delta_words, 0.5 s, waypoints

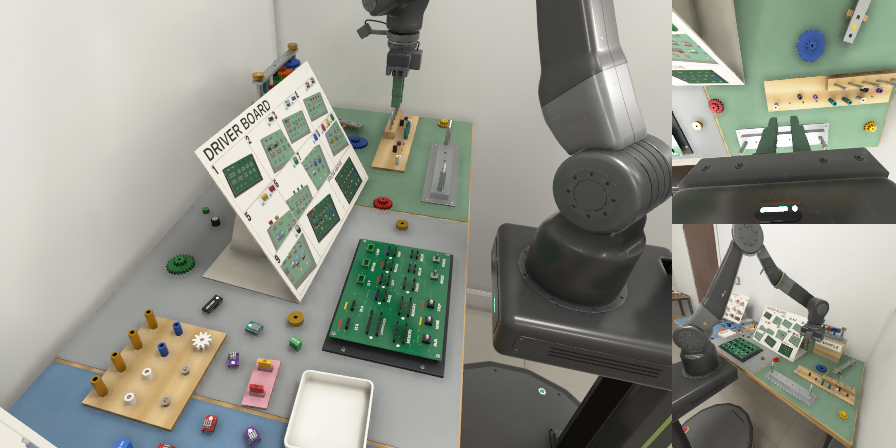R 145 407 987, 0 100 -1, 26 1 97, 18. Camera 1372, 0 62 79, 100 -1 0

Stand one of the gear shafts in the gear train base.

R right 3 down 18 away 129 tipaway 0
